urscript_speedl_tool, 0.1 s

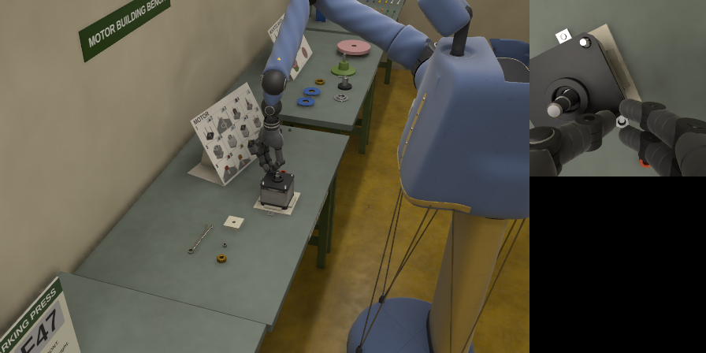R 22 1190 1814, 0 100 0, -68 0 73, 2, tips 0 -13 177, 15 11 178, -15 12 178. Base. Camera 1319, 0 56 83, 100 0 0

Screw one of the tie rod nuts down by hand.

speedl(in_tool([0.011, 0.003, 0.003, 0.00, -0.01, 1.81]), a=5)
rq_move(255)
set_thumb([0.000, -0.049, 0.002])
set_index([0.000, 0.000, 0.000])
set_middle([0.000, -0.011, 0.001])
set_base([0.000, 0.000, 0.00])
